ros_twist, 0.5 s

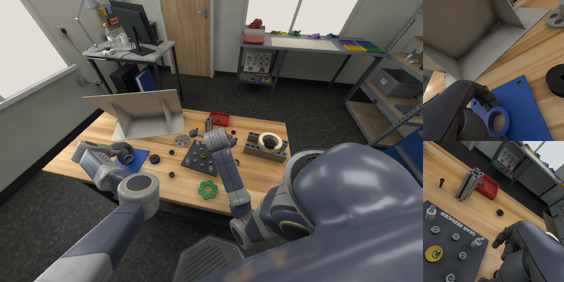R 431 -279 886, 0 0 -100, 62 -78 -1, 35, tips 15 12 125, 15 81 125, 6 44 74, -10 41 66, -22 39 59. L 661 124 822, 0 0 -100, -88 47 0, 45, tips 15 -15 124, 24 -74 125, 6 -75 125, -10 -43 56, -22 -42 51. Base. Head -30 50. Camera 101 -39 1437, 56 -32 -76, -50 -87 0

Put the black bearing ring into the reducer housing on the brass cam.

right_twist: {linear: {x: -0.087, y: -0.109, z: -0.083}, angular: {x: -0.01, y: 0.00, z: 1.23}}
right_gripper: {position: 0.035}
right_thumb: {thumb_x: 0.000, thumb_y: 0.000, thumb_z: 0.000}
right_index: {index_x: 0.000, index_y: 0.000, index_z: 0.000}
right_middle: {middle_x: 0.000, middle_y: 0.000, middle_z: 0.000}
right_ring: {ring_x: 0.000, ring_y: 0.000, ring_z: 0.000}
right_little: {little_x: 0.000, little_y: 0.000, little_z: 0.000}
left_twist: {linear: {x: 0.000, y: -0.001, z: 0.000}, angular: {x: 0.00, y: 0.00, z: 0.00}}
left_gripper: {position: 0.030}
left_thumb: {thumb_x: 0.000, thumb_y: 0.000, thumb_z: 0.000}
left_index: {index_x: 0.000, index_y: 0.000, index_z: 0.000}
left_middle: {middle_x: 0.000, middle_y: 0.000, middle_z: 0.000}
left_ring: {ring_x: 0.000, ring_y: 0.000, ring_z: 0.000}
left_little: {little_x: 0.000, little_y: 0.000, little_z: 0.000}
cmd_vel: {linear: {x: 0.000, y: 0.000}, angular: {z: 0.000}}
head: {pan: 0.00, tilt: 0.00}
